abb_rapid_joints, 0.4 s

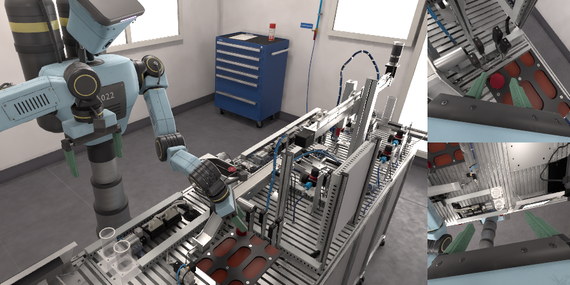R joints 104 48 -80 119 -72 103 -107, 359 -190 410, 0 0 -100, 0 -100 0, 110. L joints 40 -16 -15 64 148 92 61, 595 117 153, 39 39 -84, 71 -71 0, 50. Torso joints 384. Camera 1020 -497 836, -58 66 -48, 74 67 1
T_ROB_R: MoveAbsJ [103.5,47.9,-80.3,118.5,-72.2,102.7,-106.6], vmax, fine, tool0;
T_ROB_R: g_MoveTo 110.0;
T_ROB_L: MoveAbsJ [40.5,-16.0,-14.8,64.3,147.9,92.1,60.6], vmax, fine, tool0;
T_ROB_L: g_MoveTo 49.8;
Set_torso [384.5];

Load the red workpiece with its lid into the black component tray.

T_ROB_R: MoveAbsJ [103.5,47.9,-80.3,118.5,-72.3,102.6,-106.6], vmax, fine, tool0;
T_ROB_L: MoveAbsJ [40.1,-17.0,-15.9,76.9,146.4,103.3,54.8], vmax, fine, tool0;
T_ROB_L: g_MoveTo 79.8;
Set_torso [385.3];
